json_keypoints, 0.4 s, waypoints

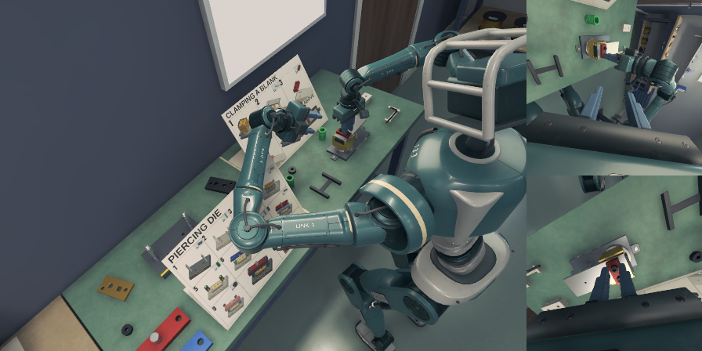R 459 -60 937, -1 -1 -100, -5 100 -1, 17. L 421 128 1107, 1 -82 -57, 0 -57 82, 41. Base. Camera -170 618 1814, 57 -28 -77, -56 -82 -12
{"right": {"points": [459.6, -58.5, 1056.7, 459.4, -78.6, 936.9, 457.7, -41.3, 936.5]}, "left": {"points": [420.4, 226.6, 1175.7, 421.5, 110.9, 1131.9, 421.3, 145.5, 1082.3]}, "base": [0.0, 0.0, 0.000]}

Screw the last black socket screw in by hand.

{"right": {"points": [459.7, -58.7, 1057.0, 474.3, -70.2, 937.0, 443.2, -49.4, 937.1]}, "base": [0.0, 0.2, 0.000]}
